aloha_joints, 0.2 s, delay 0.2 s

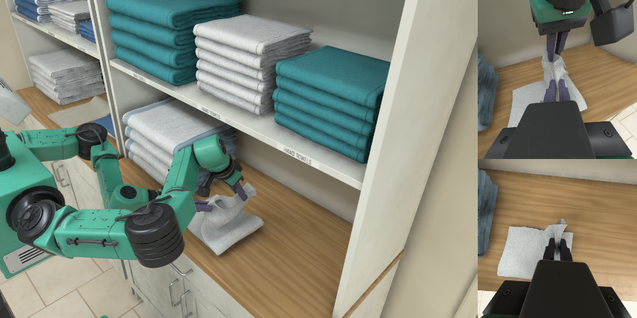R joints 121 65 -119 115 80 -65 52, 556 -262 131, 48 1 -88, 0 -100 -1, 10. L joints 83 -8 -107 100 11 -83 103, 454 -229 127, 86 -34 -38, -37 -93 0, 6. Torso joints 678. Camera -37 -865 810, 58 60 -55, 72 -69 0
[1.448, -0.139, -1.875, 1.746, 0.197, -1.454, 1.805, 0.08, 2.108, 1.129, -2.071, 1.998, 1.390, -1.134, 0.905, 0.12, 0.678]

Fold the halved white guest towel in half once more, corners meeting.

[1.476, -0.172, -1.837, 1.676, 0.195, -1.302, 1.730, 0.08, 2.139, 1.230, -2.040, 1.984, 1.404, -1.156, 0.785, 0.07, 0.678]
